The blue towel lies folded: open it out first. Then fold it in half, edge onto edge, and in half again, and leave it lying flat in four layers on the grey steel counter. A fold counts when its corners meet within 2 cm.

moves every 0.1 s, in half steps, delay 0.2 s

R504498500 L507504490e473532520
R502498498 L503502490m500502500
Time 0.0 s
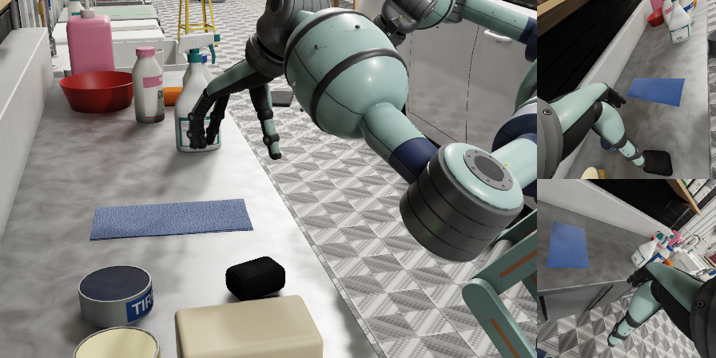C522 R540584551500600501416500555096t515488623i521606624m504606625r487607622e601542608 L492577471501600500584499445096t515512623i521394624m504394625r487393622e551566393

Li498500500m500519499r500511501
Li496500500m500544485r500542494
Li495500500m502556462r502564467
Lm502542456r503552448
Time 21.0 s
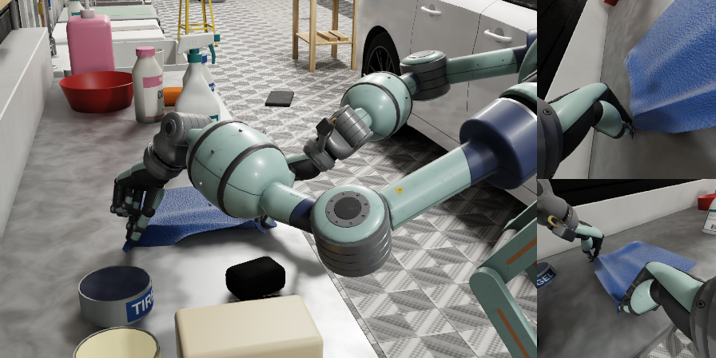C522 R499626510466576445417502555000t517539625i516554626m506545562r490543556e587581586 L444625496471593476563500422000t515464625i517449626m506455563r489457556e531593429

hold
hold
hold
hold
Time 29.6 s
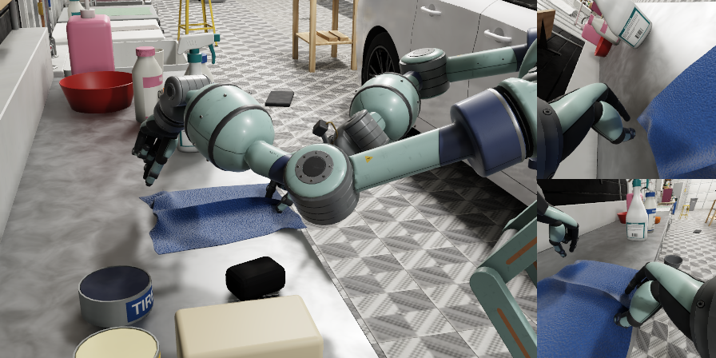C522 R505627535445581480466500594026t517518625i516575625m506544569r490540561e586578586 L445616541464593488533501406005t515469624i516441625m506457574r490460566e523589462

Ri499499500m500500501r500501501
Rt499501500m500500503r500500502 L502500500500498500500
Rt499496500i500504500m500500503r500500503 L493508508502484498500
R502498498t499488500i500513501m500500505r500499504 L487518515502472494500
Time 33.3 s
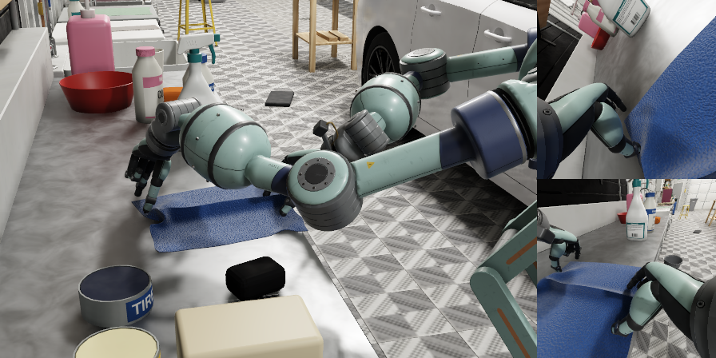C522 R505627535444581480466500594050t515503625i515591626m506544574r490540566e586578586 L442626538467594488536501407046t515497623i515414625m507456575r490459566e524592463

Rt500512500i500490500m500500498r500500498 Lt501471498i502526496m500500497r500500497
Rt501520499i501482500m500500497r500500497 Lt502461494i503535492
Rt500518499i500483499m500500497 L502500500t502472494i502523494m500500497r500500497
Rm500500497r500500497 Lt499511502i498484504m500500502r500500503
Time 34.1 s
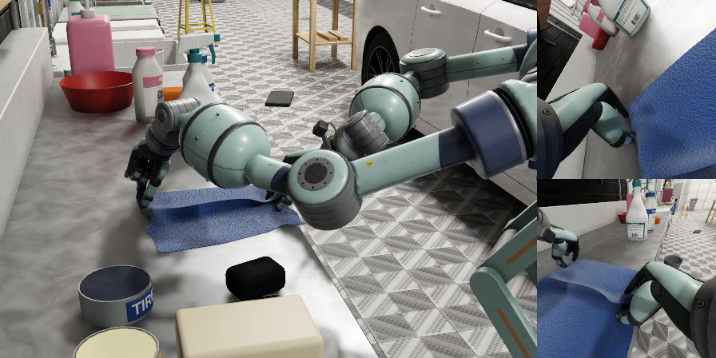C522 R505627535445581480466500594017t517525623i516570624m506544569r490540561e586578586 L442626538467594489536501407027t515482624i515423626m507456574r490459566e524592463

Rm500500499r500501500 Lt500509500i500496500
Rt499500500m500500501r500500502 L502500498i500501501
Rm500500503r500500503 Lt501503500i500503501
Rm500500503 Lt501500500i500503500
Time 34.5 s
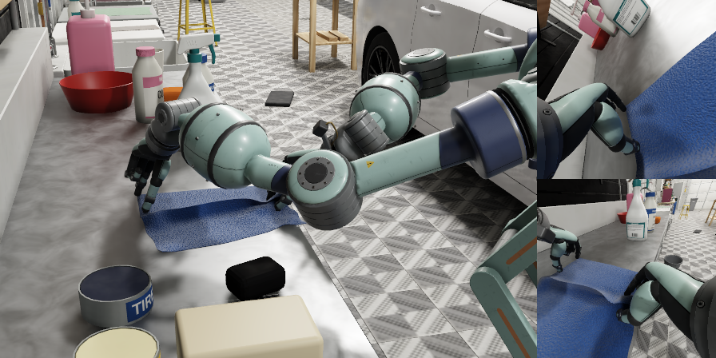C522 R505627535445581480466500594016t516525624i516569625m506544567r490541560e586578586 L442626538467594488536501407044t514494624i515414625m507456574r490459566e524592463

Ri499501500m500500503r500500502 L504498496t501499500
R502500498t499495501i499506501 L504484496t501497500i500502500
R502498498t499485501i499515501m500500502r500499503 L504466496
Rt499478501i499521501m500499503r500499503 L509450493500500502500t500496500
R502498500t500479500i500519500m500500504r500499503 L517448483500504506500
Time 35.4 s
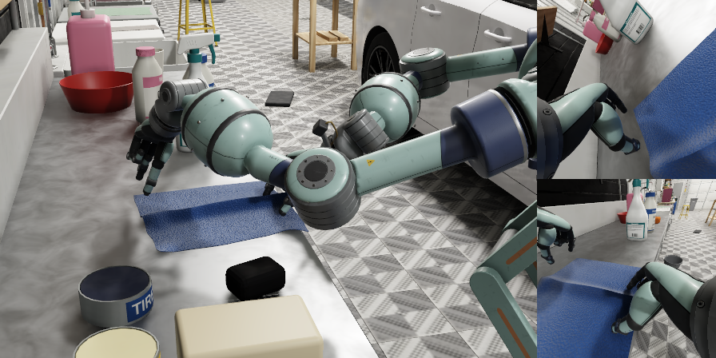C522 R505627535445581480466500594053t515501624i515594625m506544574r490540566e586578586 L445615534463592488533501406038t515490624i515417626m507456574r490459566e523589453

Ri500496501 L534496446
Rt500501500 L527508450500502502500
L516510467
L507504484
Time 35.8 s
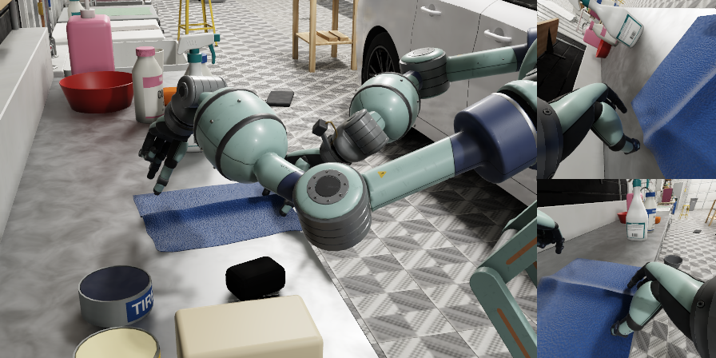C522 R505627535445581480466500594052t515501624i515593625m506544575r490540566e586578586 L452612523459591488530501405038t515490624i515417626m507456574r490459566e526590439

hold
hold
R504498498
hold
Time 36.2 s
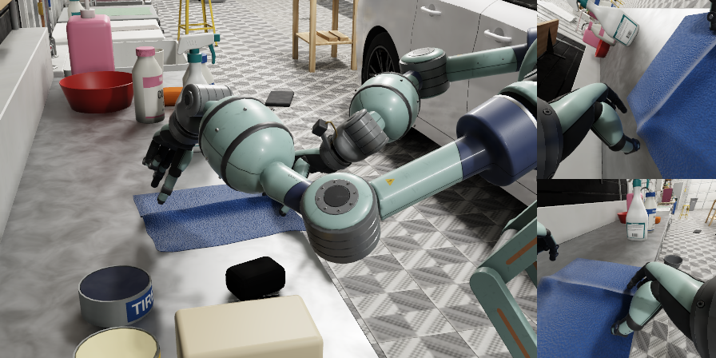C522 R505627535445581480466500594051t515502624i515592626m506544575r490540566e586578586 L453614520459590488530501405038t515490624i515417626m507456574r490459566e527590437

hold
L504496498
hold
hold
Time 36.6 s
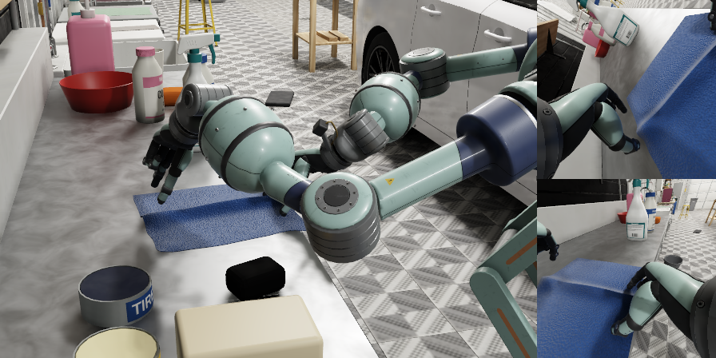C522 R505627535445581480466500594051t515502624i515592626m506544575r490540566e586578586 L453614520459590488530501405038t515490624i515417626m507456574r490459566e527590437

hold
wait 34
R502488498t500502500i500499500 L502500496
R502476498t500505500i500496500e500500500 L500500496500498500500
R504472498t500509500i500492500 L500504496
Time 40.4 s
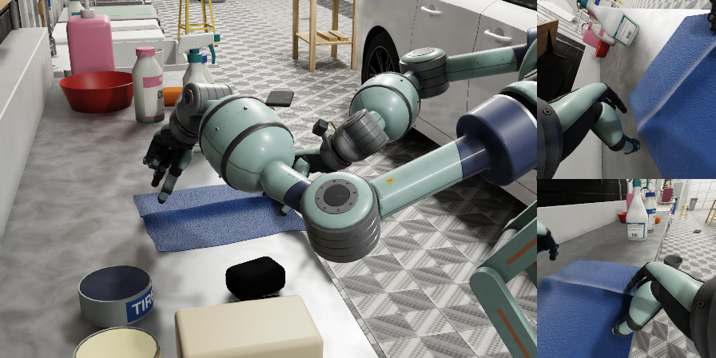C522 R505627535445581480466500594051t515502624i515592626m506544575r490540566e586578586 L453613520459590488530501405038t515490624i515417626m507456574r490459566e527590437

R504476500500502500500t500511500i500490500 L502506496500498500500
R500482502t500505500i500496500 L504512496
R498488504500504500500t501519498i501482498m500500497r500501498 L502514498
R500494504t500501500i500499500m499500500r500501500 L502514498
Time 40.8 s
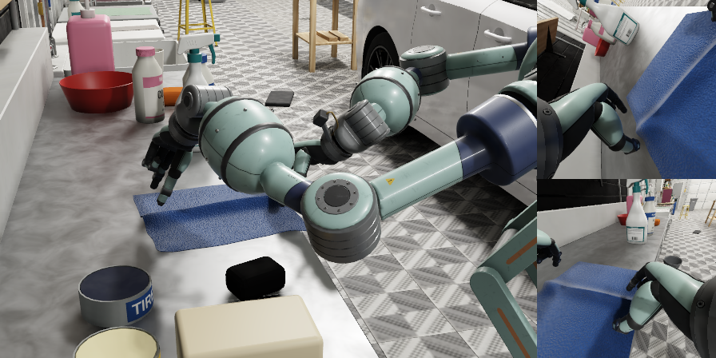C522 R505622535445581480467500594037t515511624i515583626m506544575r490540566e586576586 L453615519459591488531501405038t515490624i515417626m507456574r490459566e527591437

R500498502t500503500i500495500m499500500r500500501 L504512498
Rt499494501i499506501m500500501r500499501 L504510498
R502502500t500497500i500502500 L502508498
R504504498 L502510498
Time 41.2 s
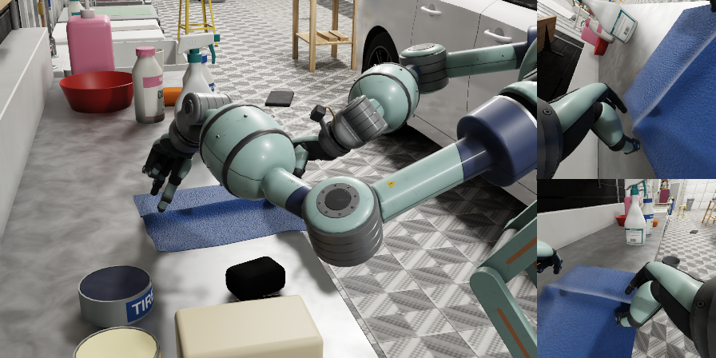C522 R504621536444581481468500595028t515517624i515577625m506544574r490540566e586575586 L453618519459591488531501405038t515490624i515417626m507456574r490459566e528592437

R504508498 L502512498
R502510498 L504512498
R502510498 L504512498
R504510498 L502514498
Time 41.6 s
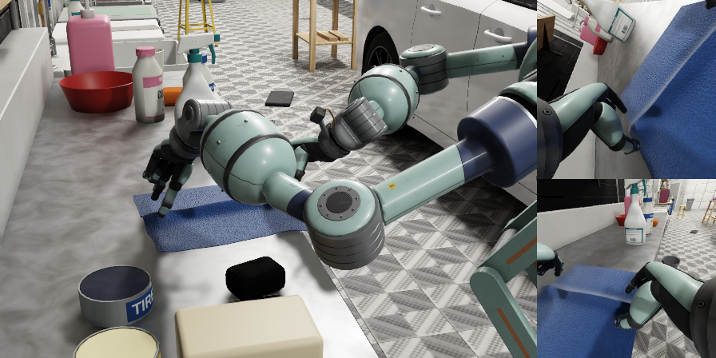C522 R504622536444581481468500595032t515515624i515579625m506544574r490540566e586576586 L453621519459591488531501405038t515490624i515417626m507456574r490459566e528593437

R504512498 L502514498
R502512500 L502514498
R502512498 L502514498
R502512498 L504514498
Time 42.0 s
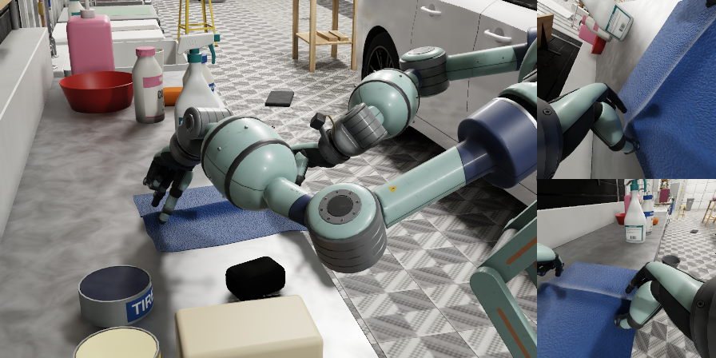C522 R504625536444581481468500595032t515514624i515579625m506544574r490540566e586578586 L453624519459591488531501405038t515490624i515417626m507456574r490459566e529594437

R502512498 L504510498
L504506498
L502504498
Lt501499500i500499500
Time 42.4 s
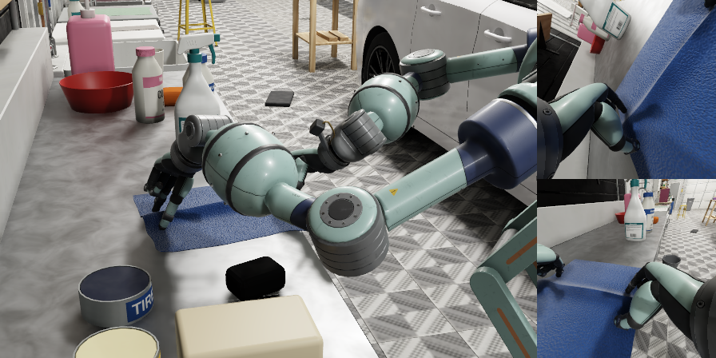C522 R504627536444581481468500595032t515514624i515579625m506544574r490540566e586578586 L453626519459590488531501405038t514490624i515417626m507456574r490459566e529595437

Ri499501500
R502504500t499498500i499502500 Lt502501501i501497500
R502502500t499494500i499506500 L502502498t502505500i501492499
R502500500t498489500i498511499 L502500498t502510500i501488499
R502500500500502500500t498484500i498516499 Lt502512500i500492500
Rt499485499i499516499 Lt502510500i499497501
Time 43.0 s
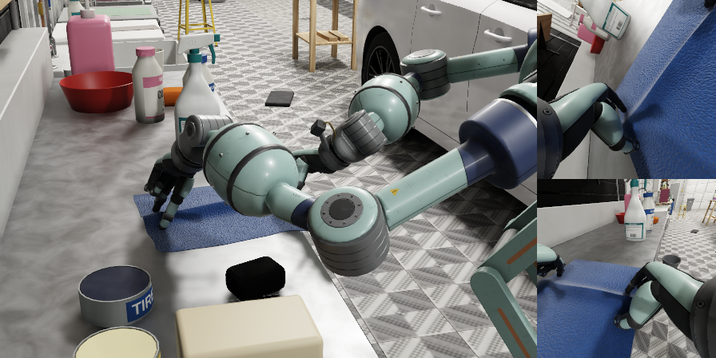C522 R504627536444581481468500595035t515512624i515581625m506544574r490540566e586578586 L453626519459590488531501405042t514492624i515412625m507456574r490459566e529595437

Rt499488499i500511499
Lt501502500i500502500
Rt500502501i500499501 Lt501488501i501512501m500500499r500500498
Rt501517501i501484502m500500499r500501498 Lt501473500i502525499m500500497r500500497
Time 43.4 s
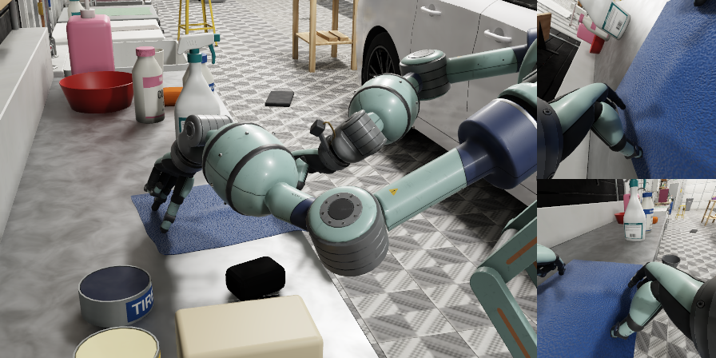C522 R504627536444581482469500595060t514495624i514598624m506544574r490540566e586579585 L453626519459591488531501405055t515502625i514407626m507456574r490459566e529595437

Rt502530500i502470501m500500497r500500497 Lt502459496i503538495
Rt502542496i503458496 Lt502470495i502527495m500500497r500500497
Rt502537492i503464492m500500497r500500497 Lt502477494i502519494m500500497r500500497
Rt502528491i503473491m500500497r500500497 Lt500515502i498484503m500500502r500500503
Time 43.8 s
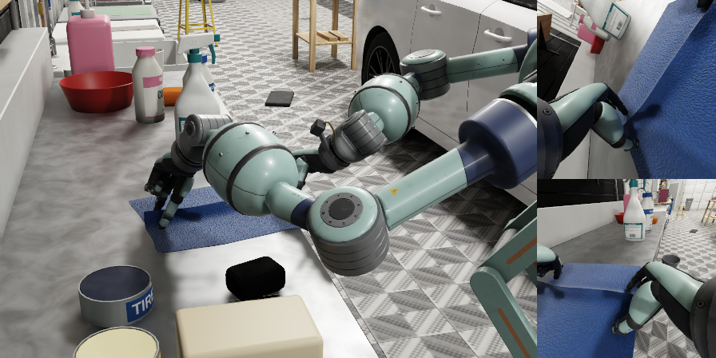C522 R504627536444581482469500595031t516515625i516578626m506544572r490540564e586578586 L453626519459590488531501405010t515473624i517438624m507456571r490459564e529595437

Rt499488503i498513503m500500502r500500503 Lt499526503i498476504m500501504
Rt498478505i497522505m500499504 Lt499535503i497470504m500501504
Rt497470504i496528504 Lt500531499i499474500m500500502r500500501
Rt499480501i499517501m500500502 Lt501526497i500477498
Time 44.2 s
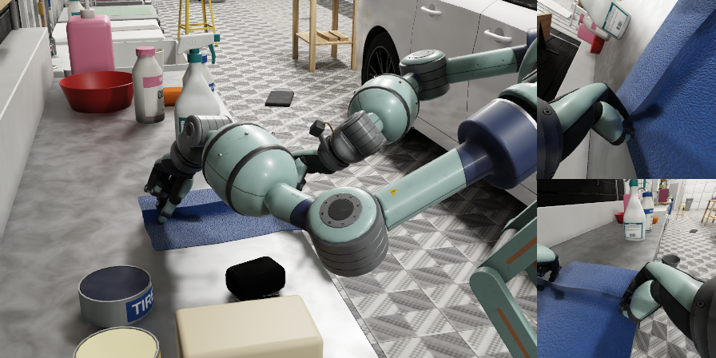C522 R504627536444581482469500595000t517538620i518555622m506544570r490540562e586579585 L453626519459591488531501405015t515475624i516432625m507457572r490460565e529595437

Rt499483499i499515499 Lt502522496i501481497
Rt500485499i500515499 Lt501507499i500491499
Rt500484498i500517498 Lt500493502i500502501
Rt499486498i500515498 Lt499487503i500508502
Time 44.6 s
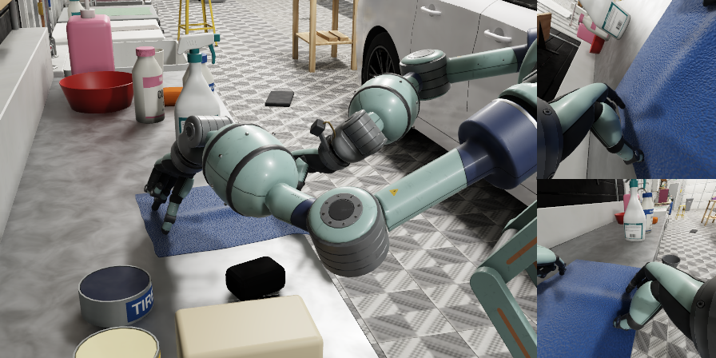C522 R504627536444581482469500595041t515508624i515584625m506543574r490540566e586578586 L453627519459591488531501405069t516512621i515400623m507457574r490460566e530595437

Rt499495500 Lt499488502i500508501
Rt500504501i500498501 Lt500491501i500505501
Rt500508502i500492502 Lt500494501
Rt500508501 Lt501495500
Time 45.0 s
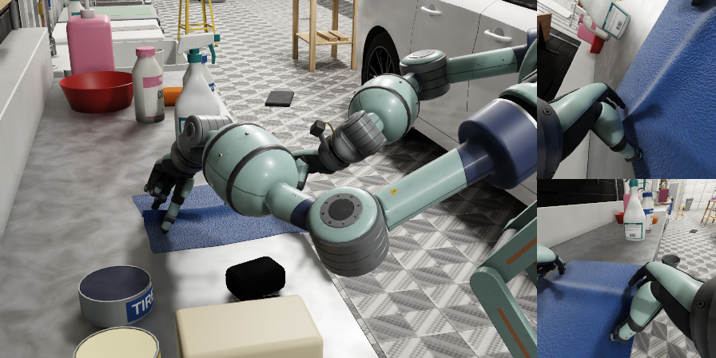C522 R504627536444581482469500595064t514493623i515601623m506543574r490540566e586579585 L453626519459591488531501405056t515502624i515405625m507457574r490460566e529595437

Rt500506501i500495501 Lt501497500
Rt500504500 Lt501498500
Rt500503500i500498500 Li500501500
Ri500498500 Lt501496500i500502500
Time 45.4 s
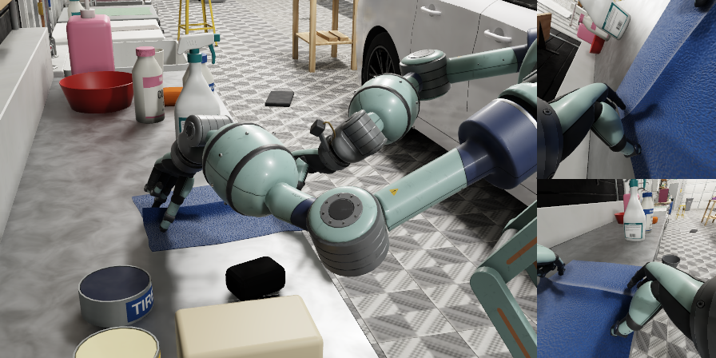C522 R504627536444581482469500595050t516503625i515592625m506543574r490540566e586578586 L453626519459591488531501405049t514496624i515408626m507457574r490460566e529595437

R502502498 L502502498t501494500i500504500
Li500504500
R502502498t499500500 Lt501495500i500504500
Lt501495500i500505500
Rt498499500 Lt501495500
Lt501495500i500505500
Rt498498500i499500500 Lt501495500i500505500
Li500505500
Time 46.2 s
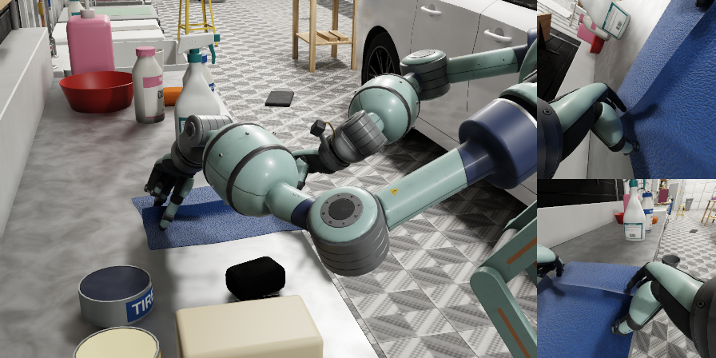C522 R504627536444581482469500595049t516503625i515592625m506543574r490540566e586579586 L453626519459590488531501405040t514490624i515414625m507457574r490460566e529595437

Li500505500
Rt498498499 Lt502496500i501505500
Li501505500
Lt502496500i501505500
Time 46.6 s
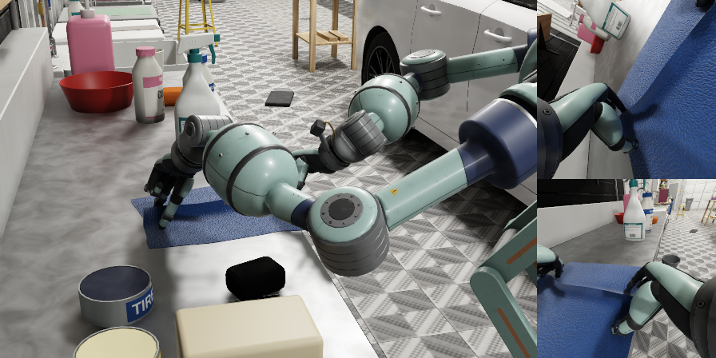C522 R504627536444581482469500595051t516502625i515592625m506543574r490540566e586579586 L453626519459590488531501405034t514487624i514419625m507457574r490460566e529595437

Lt501496500i500505500
Li500505500
Ri499501500 Lt501496500i500505500
Lt501496500i501505500
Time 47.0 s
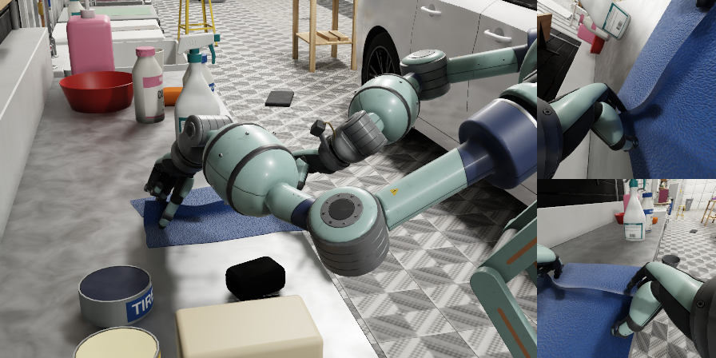C522 R504627536444581482469500595052t515501624i515592625m506543574r490540566e586579585 L453626519459590488531501405029t514484624i515424625m507457574r490460566e529595437

Li501505500
Lt501496500i501506500
Rt499500501 Lt501496500
Li500506500
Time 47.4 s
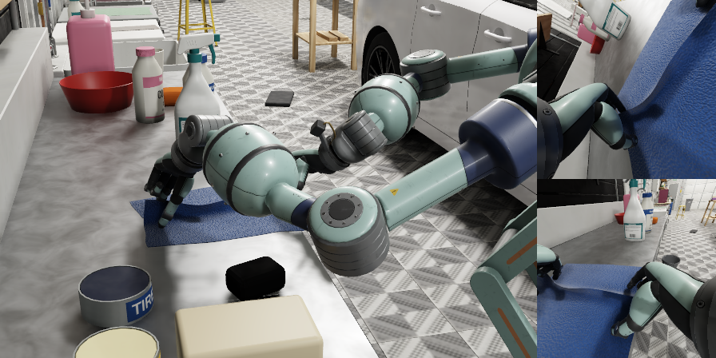C522 R504627536443580482469500595052t515501624i515592626m506543574r490540566e586579585 L453626519459590488531501405024t514481624i515427626m507457574r490460566e529595437

Lt501496501i500506500
Rt498501500 Li500506500
Lt501495500i501507500
Lt501494500i501507500
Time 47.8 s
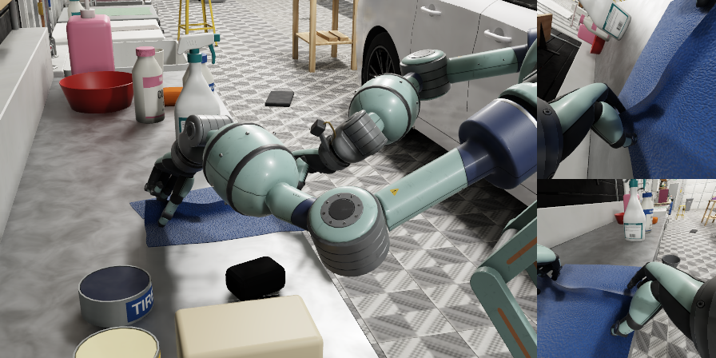C522 R504627536444580482469500595052t515501625i515592626m506543574r490540566e586579586 L453626519459590488531501405019t514479624i515432626m507457574r490460566e529595437

Lt501493500i501507500
Lt500494500i501508500
Lt500494499i501508499
Ri500500499 Lt500494500i501509499
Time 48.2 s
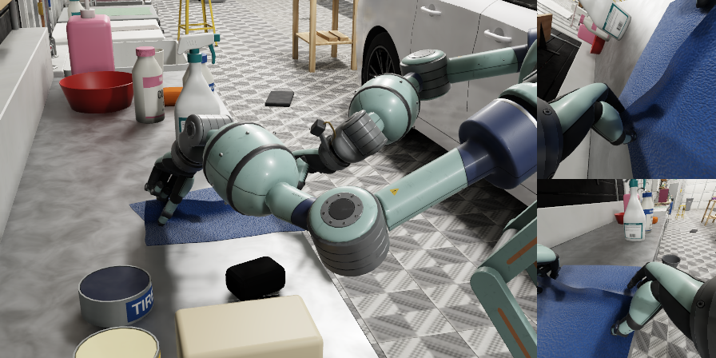C522 R504627536444580482469500595052t515501625i515593625m506543574r490540566e586579586 L453626519459590488531501405011t515473625i515438626m507457574r490460566e529595437

Lt500495500i501509499
Lt500496500i501508498
Lt500494500i501508498
Lt501494500
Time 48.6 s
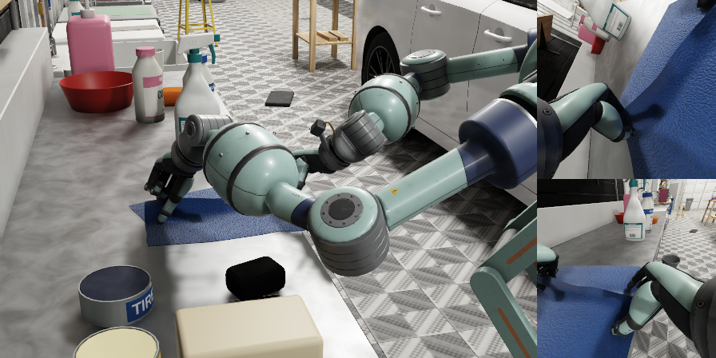C522 R504627536444581482469500595052t515501625i515592625m506543574r490540566e586579586 L453626520459590488531502405001t515467625i516445627m507457574r490460566e529595437

Rt498501499i500500501 Lt501495499i501507498
Lt503480492i504523490m500500498r500500498
Lt505466482i508536478m500500497r500500497
Lt506458476i509540471m500500497
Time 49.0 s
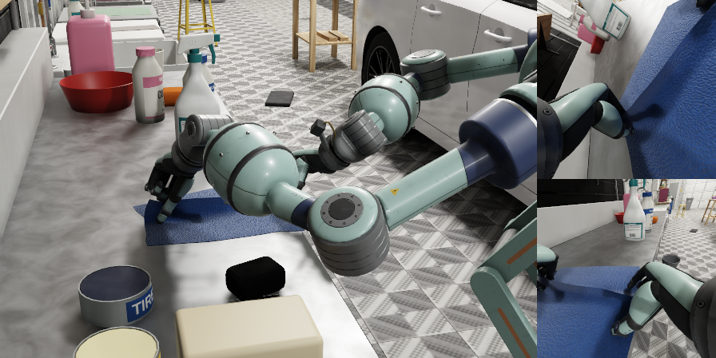C522 R504627536444581481469500595052t515501624i515593625m506543574r490540566e586579586 L453626519459590488531501405000t514465625i517450625m507457574r490460566e529595437

Rt499501500i500499500 Lm500500497r500500497
Lt506458477m500500497r500500497
Lm500500497
Lm500500497r500500497
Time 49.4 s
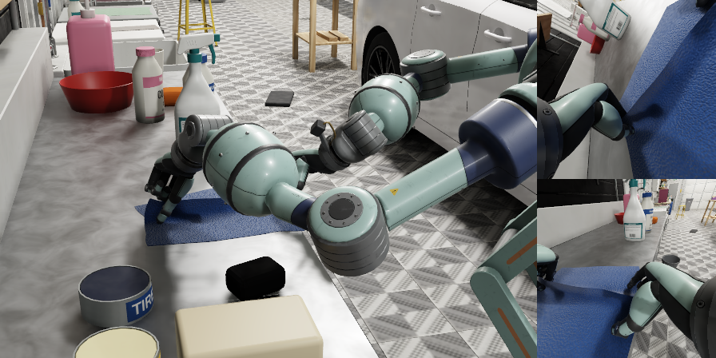C522 R504627536444581482469500595052t515501624i515593625m506543574r490540566e586579585 L453626519459590488531501405000t514464624i517451625m507457570r490459562e529595437

Lm500500497
Rt499501501 Lm500500497r500499497
R502500500 Lm500500497
Lr500499498
R500500498 Lm500499498r500499498
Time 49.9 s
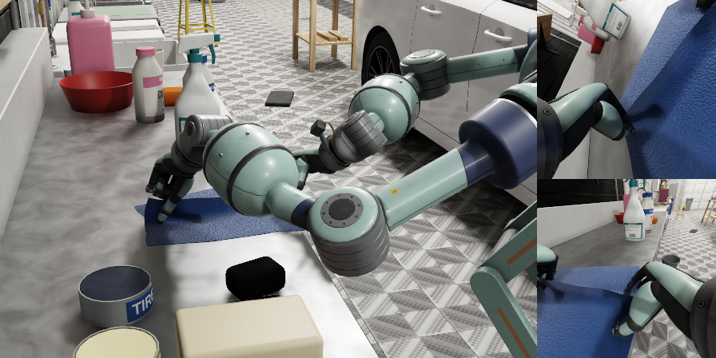C522 R504627536444581482469500595051t515501624i515592625m506543574r490540566e586579586 L453626519459590488531501405000t514464624i517450625m507457565r490459558e529595437

Rt499500500
Lm500499499r500499499
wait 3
R502498498
hold
hold
Rt501500500
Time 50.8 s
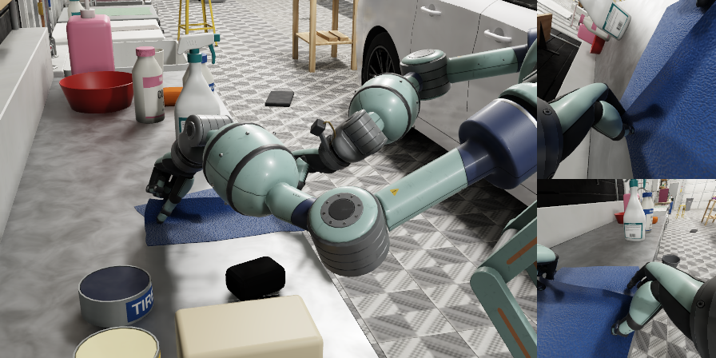C522 R504627536444581482469500595051t514502625i515592625m506543574r490540566e586578586 L453626519459590488531501405000t514464624i517450625m507455563r490457555e529595437

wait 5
R502498500
Li509541471
hold
R500498498
hold
hold
hold
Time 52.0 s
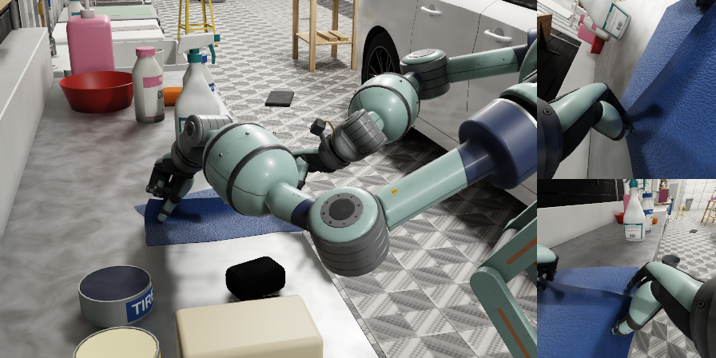C522 R504627536444581482469500595051t515502625i515592625m506543574r490540566e586578585 L453626519459590488531501405000t514464624i517450625m507455563r490457555e529595437

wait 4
R502496500 L500502498
R502480498 L500484496t505462480i508538475
R502462496 L502462494t505464482i508536477
R503444492 L503438492t505468485i507532481
R505432488 L503426486t503476490i505525487m500499499r499499499
R503424482 L501418480t502484495i503517493m500499498
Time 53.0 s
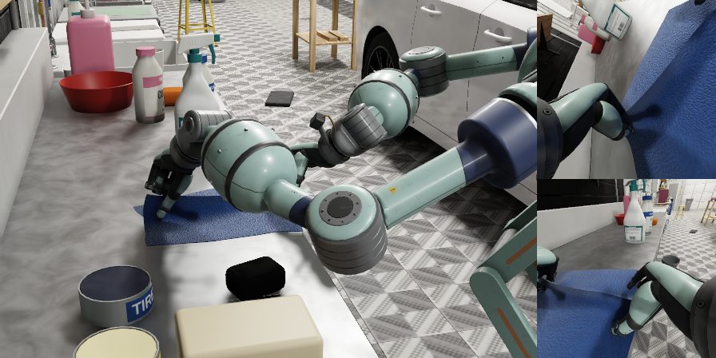C522 R504621536444581482469500595051t515502625i515592625m506543574r490540566e586574586 L453622519459591488531501405000t514464624i517450625m507455563r490457555e528593436

R502422474 L500418472m500499499
R501428458e484448467 L499428458t502485495
R500440444 L498442444m500500501r500500501
R498460436 L496460434
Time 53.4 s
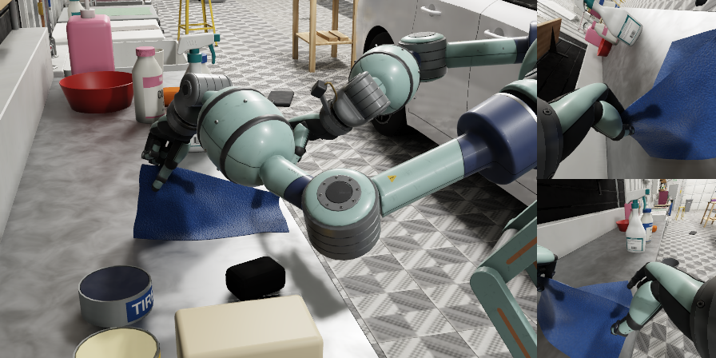C522 R504608532444581482469500595051t515502625i515592625m506543574r490540566e584568584 L453607515459590488531501405000t515465625i517451625m507454561r489456555e527588435

R500476436 L494474435i503515494
R501488460 L497490458
R501496486 L501498484i503515494
hold
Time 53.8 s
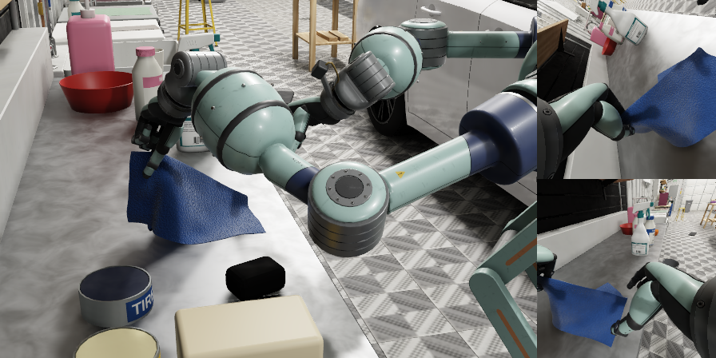C522 R503599520444581482469500595051t515502625i515592625m506543574r490540566e581560573 L451598503459590488531501405000t514466625i517451625m507454562r489456555e528583427

hold
hold
R504498496
hold
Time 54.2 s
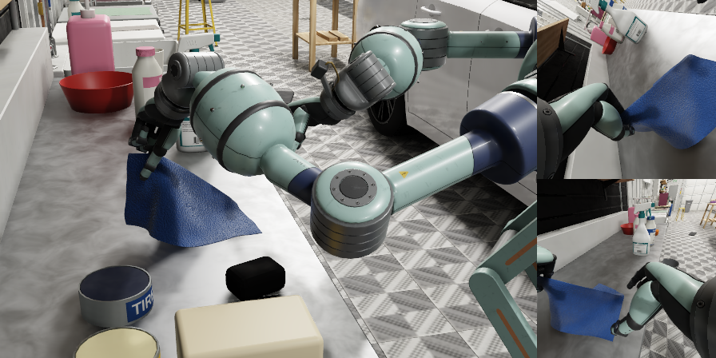C522 R503598519444581482469500595051t515502625i515592625m506543574r490540566e580560571 L451598501459590488531501405000t514466625i517451625m507454562r489456556e529583426

R506498498 L504498498
hold
hold
R502498498 L502498496
